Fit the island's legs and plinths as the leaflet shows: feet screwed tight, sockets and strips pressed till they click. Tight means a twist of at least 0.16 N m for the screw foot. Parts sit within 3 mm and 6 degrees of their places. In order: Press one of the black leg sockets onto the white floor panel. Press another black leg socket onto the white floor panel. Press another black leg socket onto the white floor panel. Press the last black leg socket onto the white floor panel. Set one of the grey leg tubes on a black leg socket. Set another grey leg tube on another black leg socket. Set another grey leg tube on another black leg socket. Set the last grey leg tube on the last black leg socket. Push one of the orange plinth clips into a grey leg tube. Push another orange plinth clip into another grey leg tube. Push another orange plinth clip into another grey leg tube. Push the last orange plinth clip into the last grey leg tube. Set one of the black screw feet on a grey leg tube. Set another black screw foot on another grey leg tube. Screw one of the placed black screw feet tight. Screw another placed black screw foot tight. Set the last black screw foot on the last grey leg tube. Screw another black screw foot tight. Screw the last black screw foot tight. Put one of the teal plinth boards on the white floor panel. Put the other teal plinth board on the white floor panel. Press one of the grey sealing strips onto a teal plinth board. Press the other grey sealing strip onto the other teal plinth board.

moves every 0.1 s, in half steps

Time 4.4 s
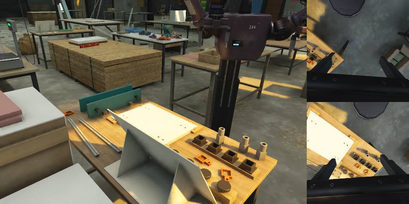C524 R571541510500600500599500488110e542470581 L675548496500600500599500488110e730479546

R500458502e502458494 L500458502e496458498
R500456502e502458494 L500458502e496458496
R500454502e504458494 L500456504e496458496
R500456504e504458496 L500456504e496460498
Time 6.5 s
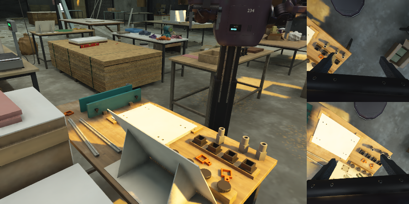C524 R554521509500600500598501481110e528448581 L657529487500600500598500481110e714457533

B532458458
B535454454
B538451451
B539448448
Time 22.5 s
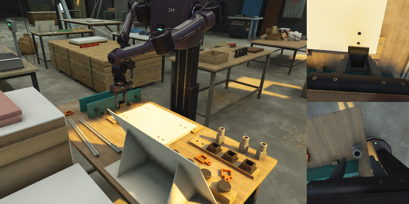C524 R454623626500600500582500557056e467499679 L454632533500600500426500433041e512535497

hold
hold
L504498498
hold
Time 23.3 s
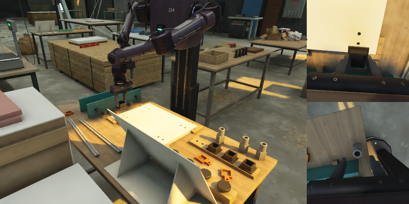C524 R454623626500600499582500557056e467499679 L454632533500600500426500433041e512535497

L547552455
L536546464
L515528487
L504520500
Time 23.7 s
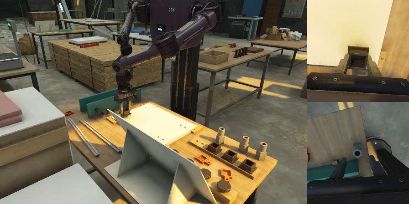C524 R454623626500600500582500557056e467499679 L460641526500600500426500433041e517538493

L500520504
L502524502
L504526500
L504524500
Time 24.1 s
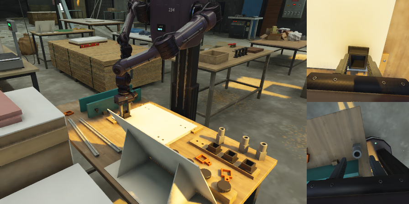C524 R454623627500600499582500557056e467499679 L460645527500600499426499433041e516540495

L504514500
L504506500
L504496500
L504494500
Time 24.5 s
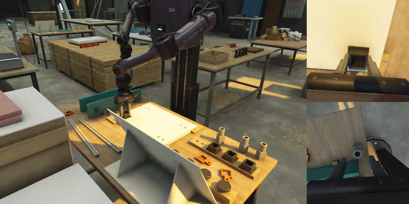C524 R454623626500600499582500557056e466499679 L460645527500600500426500433041e517540495

hold
hold
hold
L504494500502500500524
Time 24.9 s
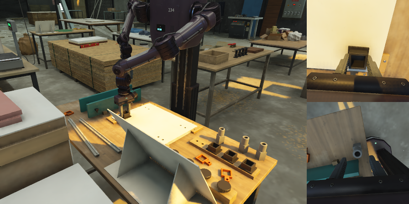C524 R454623626500600499582500557056e467499679 L460645527500600500426500433041e517540495

hold
hold
hold
L502498500
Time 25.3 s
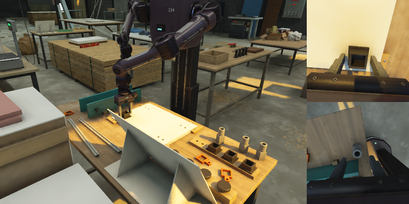C524 R454623627500600499582500557056e467499679 L460644527500600500426500433065e517540494

hold
L502494500
L502464500
L508436497498504500500
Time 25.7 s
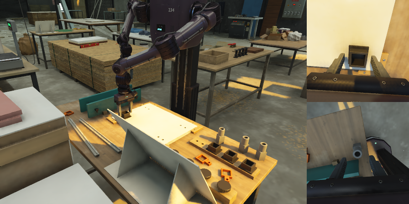C524 R454623626501600499582500557056e467499679 L460641527500600500426500433065e517539493

L542452475498516500500
L575482451500528500500e551474429
L590496438502534500500
L592498436502536500500
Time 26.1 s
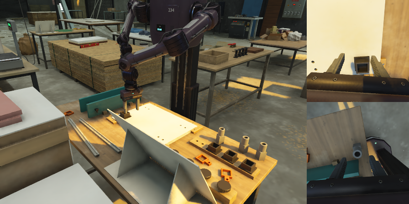C524 R454623626500600499582500557056e467499679 L473635518500600500415500448065e527533479

L590498438500536500500
L588496440500536500500
L588496442500534498500e571466455
L590498442500534498500
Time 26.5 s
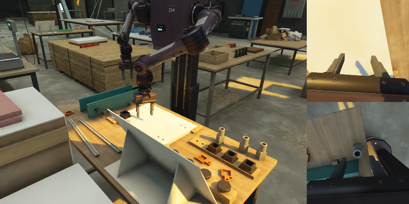C524 R454623626500600499582500557056e467499679 L492634504500600500404500473065e544527467

L588498440500536500500
L588496438500536500500
L590496438500534500500
L590498440500534500500
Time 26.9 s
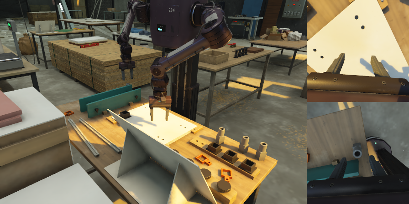C524 R454623626500600499582500557056e467499679 L511634490500600500400500499065e563520460

L588498440500536500500e601482495
L588496440500536500500e608492505
L588496440500536500500e607492513
L590498440500536500500e605496523
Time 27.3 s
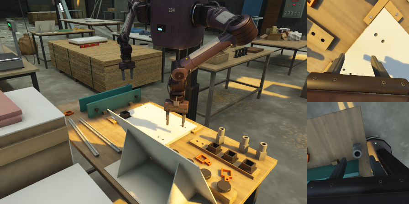C524 R454623626500600499582500557056e467499679 L530633476500600500404500527065e587517461

L590498440500536500500
L588498440498536500500
L586496440498536500500e574488533
L588496440500534500500e570492537
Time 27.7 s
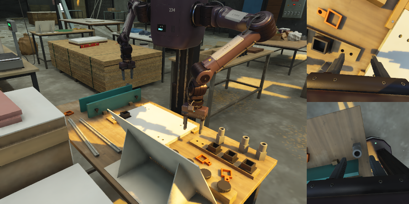C524 R454623626500600499582500557056e467499679 L550632463500600500414500552065e606514467

L588496440500536500500
L584498441500534500500
L569498453500528500500
L550498467498520500500
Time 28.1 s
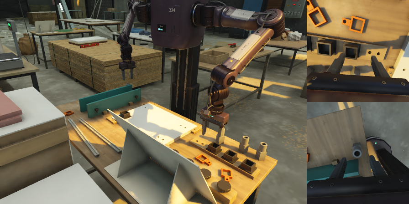C524 R454623626500600499582500557056e467499679 L568632450499600501430499571065e617512474

L525498484498510500500
hold
hold
hold
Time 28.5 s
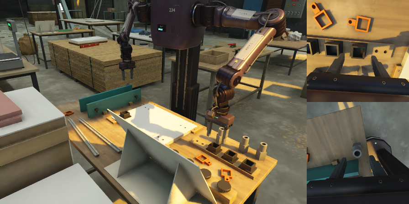C524 R454623626500600500582500557056e467499679 L571632448499600500433500574065e619512475

L502498502
hold
L502518502
L500554502500502500500
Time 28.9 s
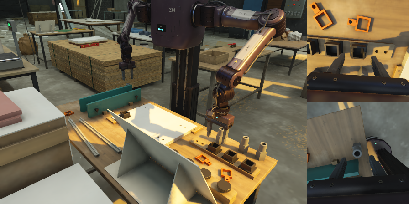C524 R454623626500600499582500557056e467499679 L571633448500600500433500574065e618512475

L500568502
L498554502
L500530502
hold
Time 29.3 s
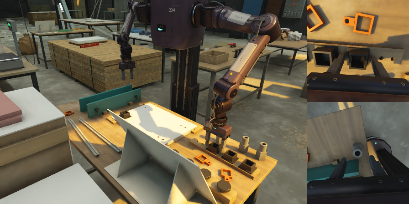C524 R454623626500600500582500557056e467499679 L570645448500600500433500575065e611517470

hold
L500498502
hold
L500500500500500500460
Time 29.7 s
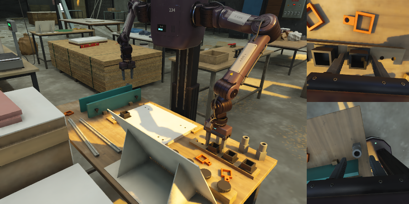C524 R454623626500600499582500557056e467499679 L571646448500600500433500575065e611517470

L500498500500500500460
L500498502500500500460
hold
L502498502500500500460
